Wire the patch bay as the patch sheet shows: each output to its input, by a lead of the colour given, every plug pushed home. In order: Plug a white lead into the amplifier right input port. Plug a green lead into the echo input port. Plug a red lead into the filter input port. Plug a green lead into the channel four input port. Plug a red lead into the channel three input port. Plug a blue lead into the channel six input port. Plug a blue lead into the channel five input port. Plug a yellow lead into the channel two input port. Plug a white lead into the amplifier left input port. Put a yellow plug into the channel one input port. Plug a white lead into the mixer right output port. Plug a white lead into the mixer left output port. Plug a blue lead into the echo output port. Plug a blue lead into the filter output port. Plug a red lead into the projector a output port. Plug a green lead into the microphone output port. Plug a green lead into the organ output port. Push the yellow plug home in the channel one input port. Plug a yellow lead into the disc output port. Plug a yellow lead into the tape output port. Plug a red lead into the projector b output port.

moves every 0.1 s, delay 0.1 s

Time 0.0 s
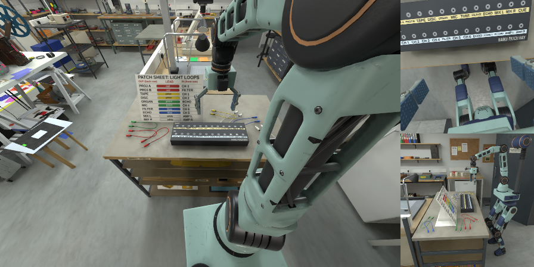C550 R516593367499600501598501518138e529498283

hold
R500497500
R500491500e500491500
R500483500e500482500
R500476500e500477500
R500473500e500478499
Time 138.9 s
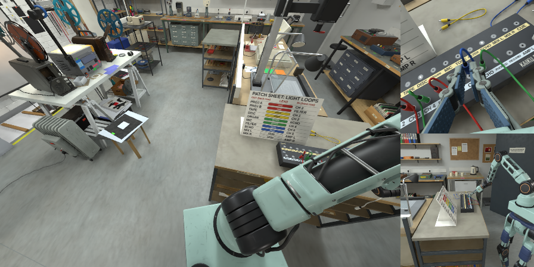C550 R676651340537563568588499453010e600536292

R501509503
R500507502
R500504501
R500501500500499500500
hold
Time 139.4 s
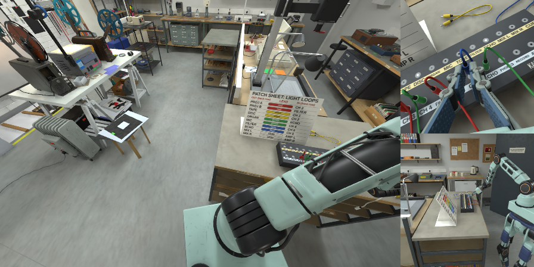C550 R677655341535563569589499455010e601539292

hold
hold
hold
hold
hold
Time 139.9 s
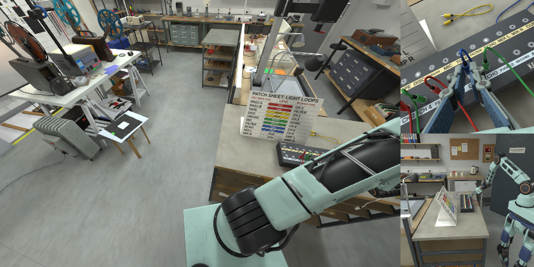C550 R677655341535563569590499455010e601539292

hold
R500501500502500498500
R500503499503500497500
R500504499
R500505500501500499500
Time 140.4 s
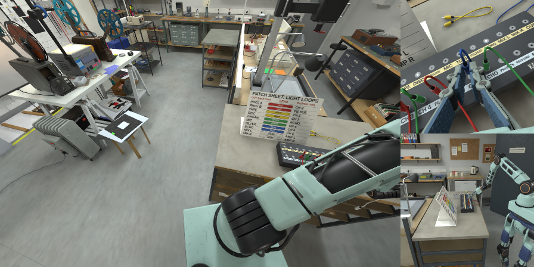C550 R677656341536561571589498455010e603540291

R500506500
R500506500
R500505500
hold
hold
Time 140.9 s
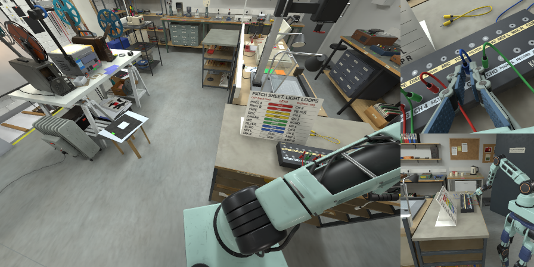C550 R677658341537560571590498455010e604542291

hold
R500507500
R500511500
R500514500
R499515500
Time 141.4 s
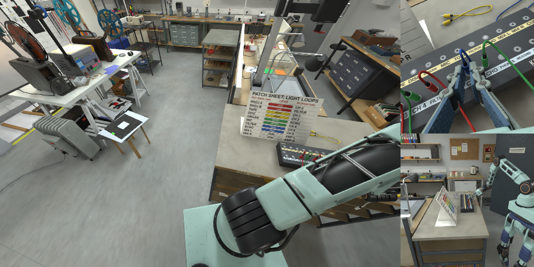C550 R677660341537559572590498456010e605544292

hold
hold
hold
hold
hold
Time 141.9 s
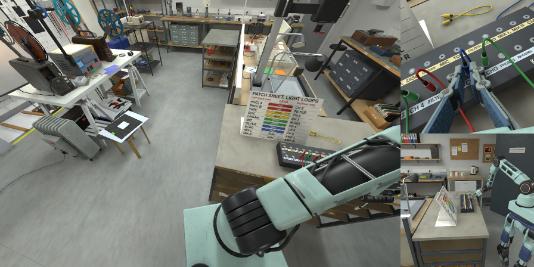C549 R677661341538558572590497456010e606545292

hold
R499505500
R499500500
hold
R499500500499500501514
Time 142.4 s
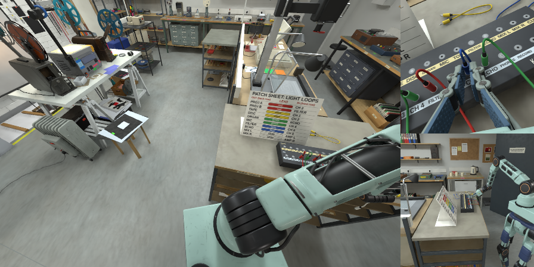C550 R677661341537560571589498455010e604543292

R499500500499500500511
hold
hold
R500499498
R497491492
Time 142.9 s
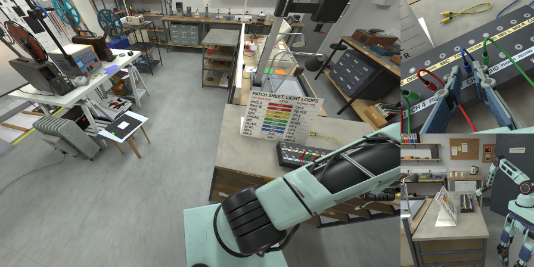C550 R676661341537560571589497455021e604543292

R492483484
R488476478
R486472475
R485468472
R486469472e482473481
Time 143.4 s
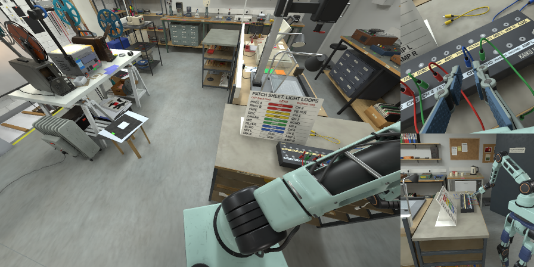C550 R671649330537560570589497455022e597530286

R491480483
hold
R500501501
hold
hold
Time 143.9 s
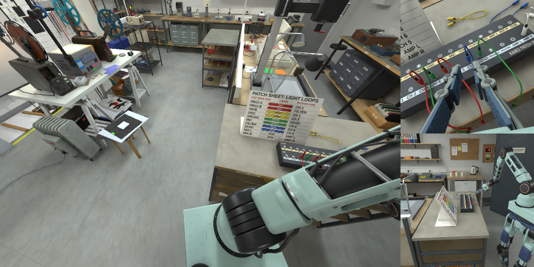C550 R668642324537560571589497455022e594526283

hold
hold
hold
hold
hold
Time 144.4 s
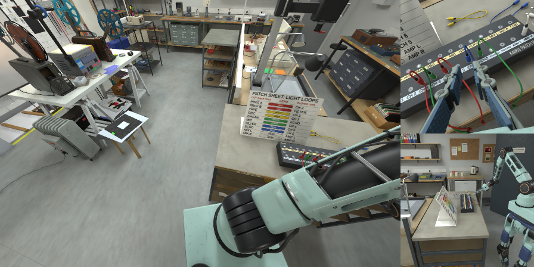C550 R668642324537560571589497455022e594526283

hold
hold
hold
hold
hold
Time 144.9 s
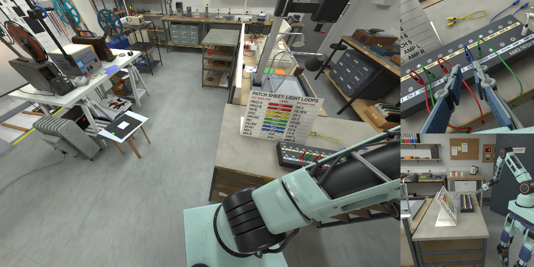C550 R668642324537560571589497455022e594526283

R499497503
R494485516501500501500
R488472531
R485465539500500501500
R485466538500500501500
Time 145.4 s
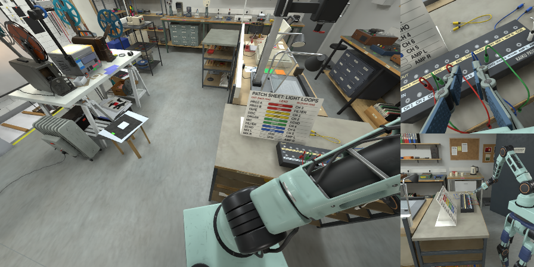C550 R664634333536560571589499455022e586519286

R491479523
hold
hold
hold
hold
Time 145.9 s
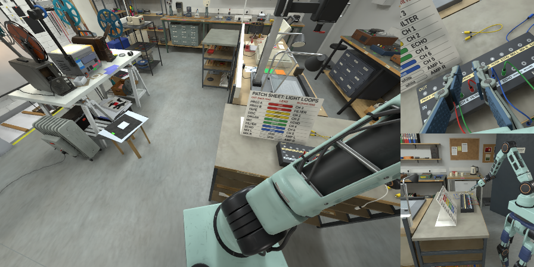C550 R661627341536560571589499455022e581515287

B499498500
B498496500
B497494500
B496492500
B495490500
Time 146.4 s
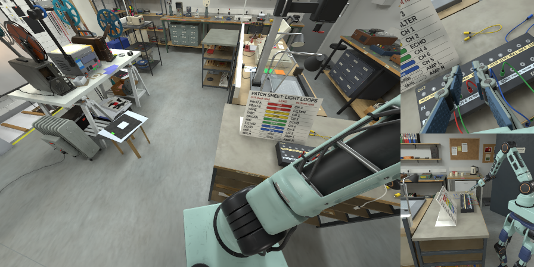C550 R661627341536560571589499455022e582516287

B494487500
B492485500
B491483500
B490481500
B490478500
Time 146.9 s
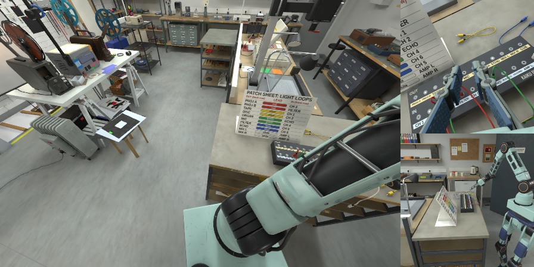C550 R661627341536560571589499455022e582516286

B489476500
B487474499
B486473499
B485472500
B485470500
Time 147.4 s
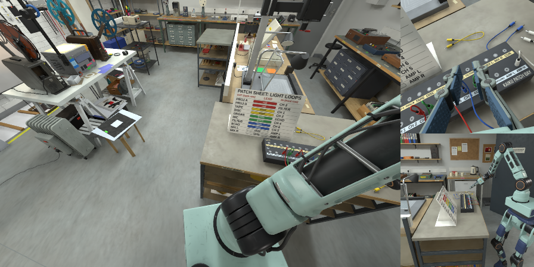C550 R661627341536560571589499455022e583516286

B484468500
B483466500
B482465500
B482464500
B482463500
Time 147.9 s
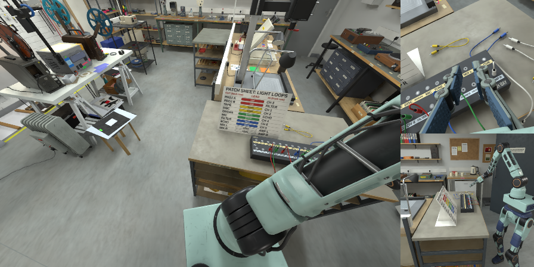C550 R661627341536560571589499455022e583516286

B481462499
B481461499
B480461500
B480460500
B480460500
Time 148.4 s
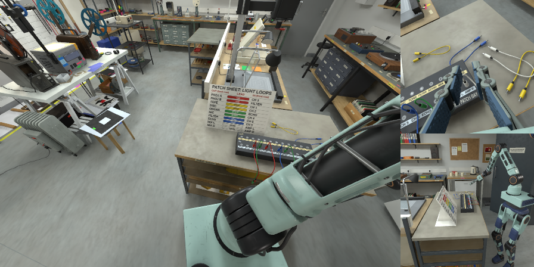C550 R661627341536560571589499455022e583516286

B480459500
B479459500
B480460499
B480460499
B480460500
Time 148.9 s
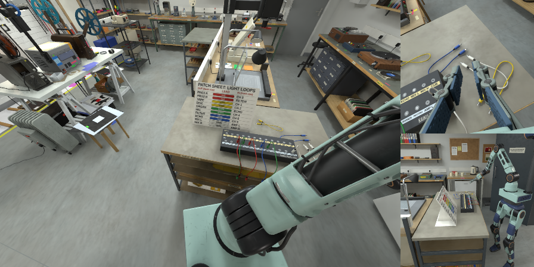C550 R661626341536560571589499455022e584515286

B480461500
B480461500
B481461500
B482463500
B482463499
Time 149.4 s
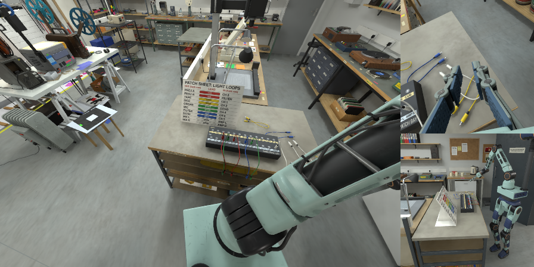C550 R661627341536560571589499455022e583516286

B482465499
B483466500
B484468500
B484469500
B485470500
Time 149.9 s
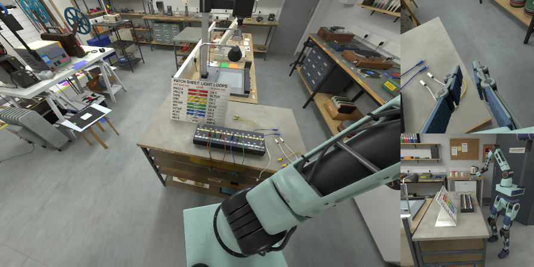C550 R661627341536560571589499455022e583516286

B486472500
B487474500
B488476500
B489478500
B490480499
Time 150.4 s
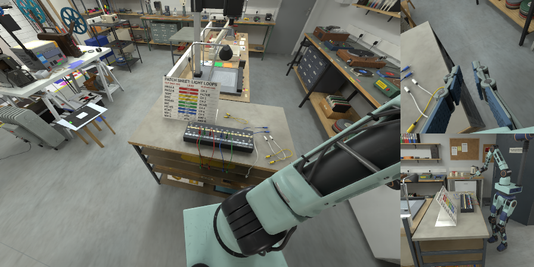C550 R661627341536560571589499455022e582516286

B491483499
B492485500
B494487500
B495489500
B496491500
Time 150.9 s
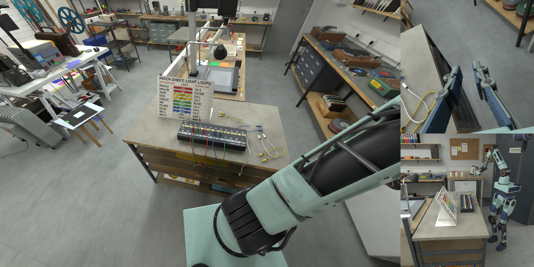C550 R661627341536560571589499455022e581516287

B497493500
B498496500
hold
hold
hold
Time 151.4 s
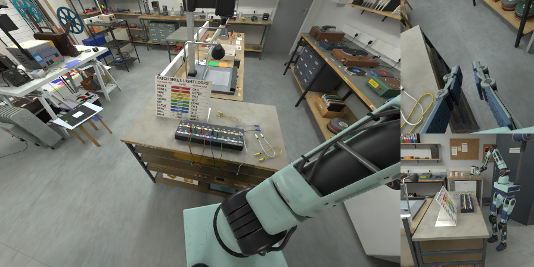C550 R661627341536560571589499455022e581516287

hold
R496502506498495500518
R490504514496488501500
R482507526493479501500
R474511535489470500500
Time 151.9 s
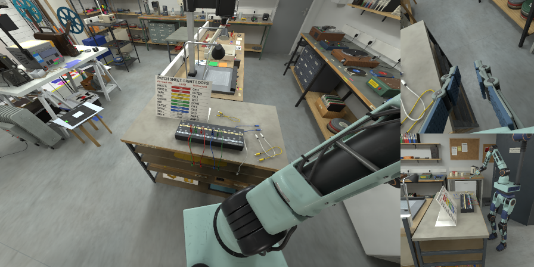C550 R658628345527564572594498467039e582517289

R470512539486466499500
R470512539484465498500
R470512540482464496500
R470513540481465494500
R470513541481467491500
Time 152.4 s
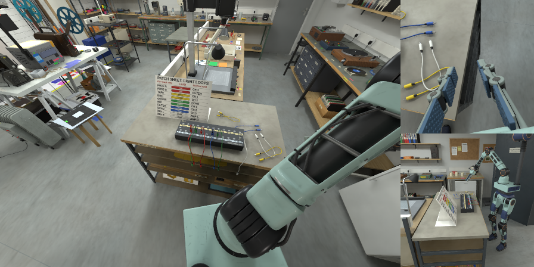C550 R642634366487583555595494532040e583526307

R470513542480468489500
R470513542480469487500
R470513542481471484500e465521548
R470512542482474481500
R469512544483475479500
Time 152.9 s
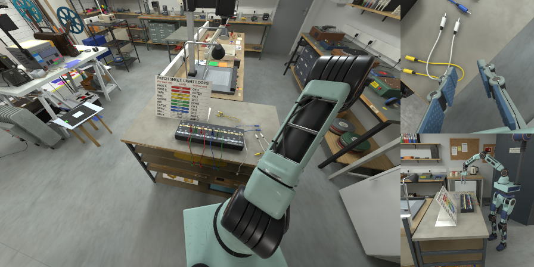C550 R626642387489599512560497580040e567538332

R471513543485476477500
R472514543488478476500
R473513543491480475500
R472515543493481474500
R474519540495482474500
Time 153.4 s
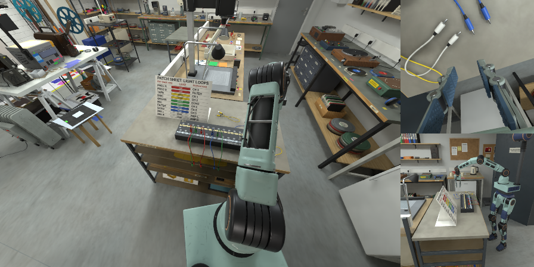C550 R611648411532594491522501598040e540552349

R476524536497484475500e443541517
R484527526500488482500
R489529517500491488500
R497523507501496494500
R499516502501498498500
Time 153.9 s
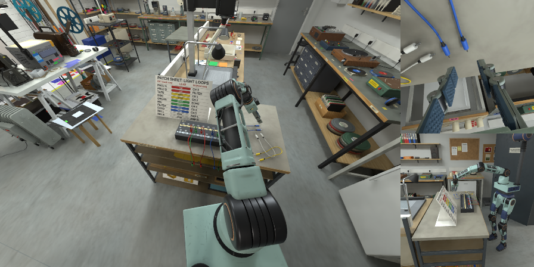C550 R601661425563577499499502600040e521570355

R500507500
R500502500
hold
hold
R502508499500500500487
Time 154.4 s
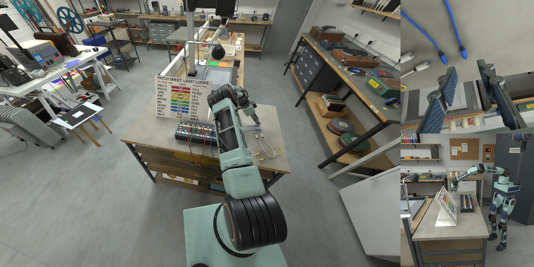C550 R601664426564577500498501600040e521571355

R503515499
R503518499500501500500
R503516499
R502513499
R500511500
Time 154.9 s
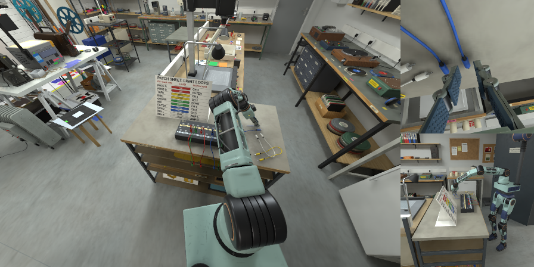C550 R603672425564577500499501600027e523577356

R499506500
hold
hold
hold
R500500500500500500473
hold
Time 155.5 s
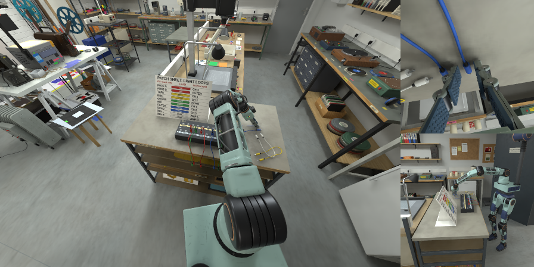C550 R602674425564577500499501600027e523578356

hold
hold
hold
hold
hold
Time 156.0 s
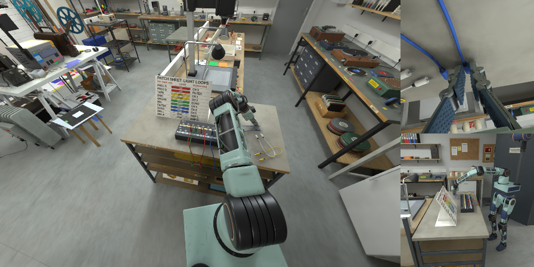C550 R602674425564577500499501600010e523578356

hold
R500497500
R500492500
R500484500500501501500
R500478499500503502500
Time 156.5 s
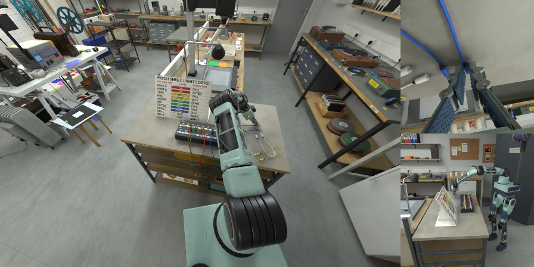C550 R602670425564577500499501600010e523575356

R499473497500507505500
R498472496500511508500
R498472494501516511500
R498476492502521513500
R498478491504524515500
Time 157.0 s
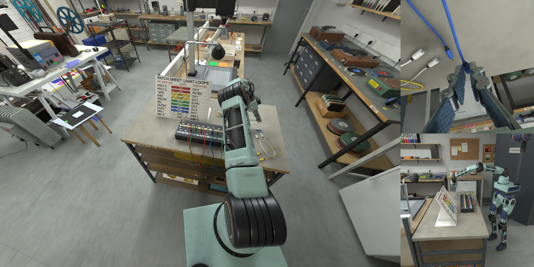C550 R601656423549586488523501597010e533567355

R498480491505525516500
R497480491507525516500
R496481491509526516500
R496480491510527515500
R497480491511526513500e512472489
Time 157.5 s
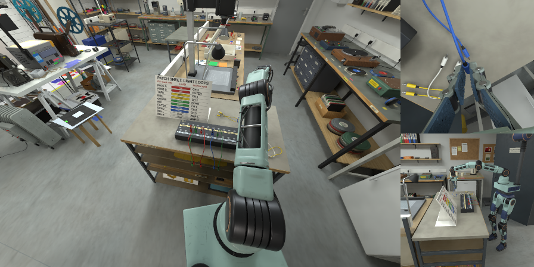C550 R599645418516598486565501576010e549561351

R497480492513526512500
R496479492514525511500
R497479492514525509500
R498479493515526508500
R498479493515525506500
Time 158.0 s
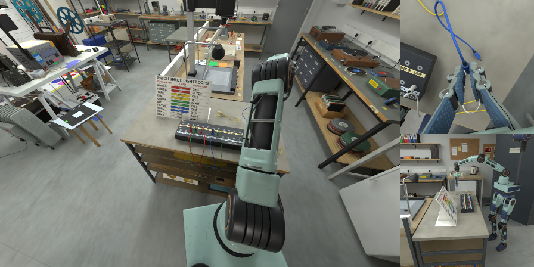C550 R597634415495599511593500537010e549539341

R498478492516525504500
R498478491516525502500
R498479492516525501500e480464470
R498479493517525500500e478468470
R498480493516525498500e478471469
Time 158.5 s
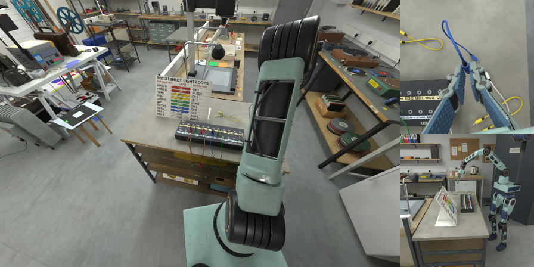C550 R596622411504590543600500490010e540518324

R499480492515525496500
R499479492515526494500
R499479492514525493500
R499480493514524492500
R500484494511520492500
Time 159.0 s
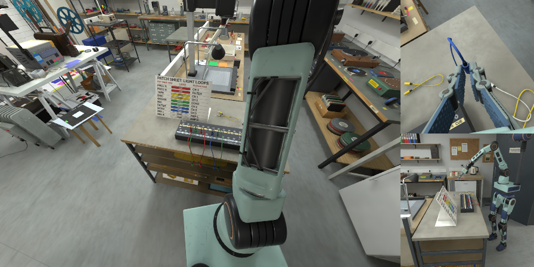C550 R596611407536574557584500446010e527508310

R500487495508517493500
R499490497505512494500
R499493499503507496500
R501497500502503498500
hold
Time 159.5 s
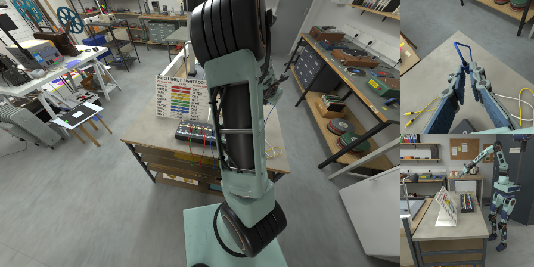C550 R596606405553565555572499431010e511511312

hold
R499500500
hold
hold
R500499500
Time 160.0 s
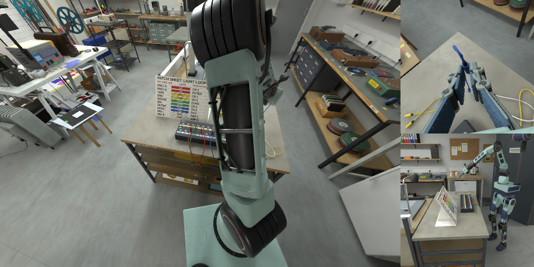C550 R596606405553564555572499431010e511511312

R500496500
R500493500
R500490499500501500500
R499488495500503499500
R497486491500505499500
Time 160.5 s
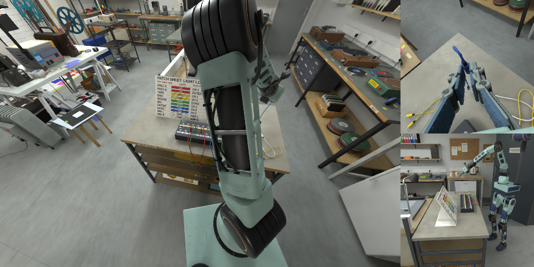C550 R596602404554565554571499430010e505512311

R494486484500508500500e454520502
R492487479500511500500e446528502
R488487474500513499500e441537501
R485486469500515499500e439545500
R480487464500516499500e441550496
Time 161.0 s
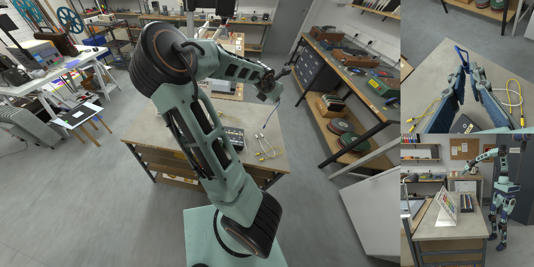C550 R591594391563564543556500417010e478527310

R477490460500517499500
R473494454499518500500
R469498450499519500500
R467500450499518500500
R463501449499517500500
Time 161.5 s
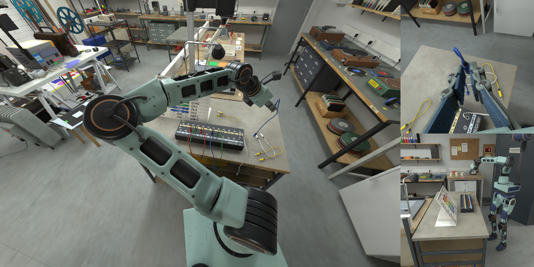C550 R575591367574564522529500404010e453553300

R461502451499515500500e472546469
R460503454499513500500e477544467
R458505458498511500500
R457508462498509501500
R456511468499508501500
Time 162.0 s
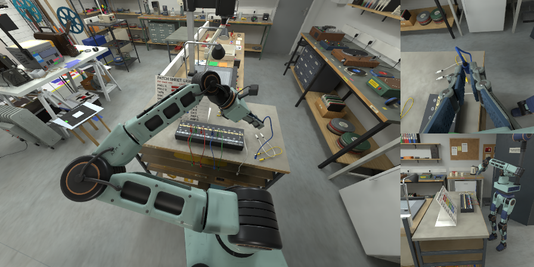C550 R553592344577564507508500400010e441575279

R456514474499507501500
R455518481498506500500e496532468
R454522486498505501500e499531474
R454526493499504501500
R453530498
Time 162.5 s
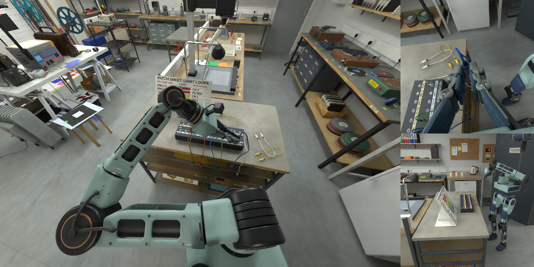C550 R528602334577563500500500400010e439592261

R455533505
R459535512499499502500
R464535519499496502500e502516497
R469534523499493501500
R476531526500491501500e500499496
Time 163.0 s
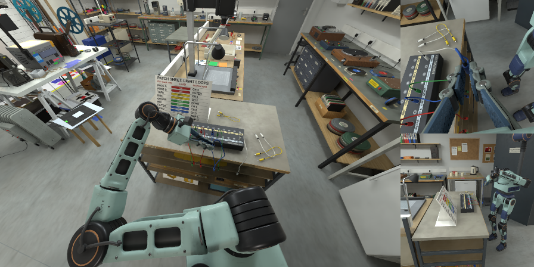C550 R507619341577563503504499400010e441602257

R481529530500488501500e500495497
R487527534500484501500
R493526538500482501500
R500523540500480501500
R507521542500477501500e501506502
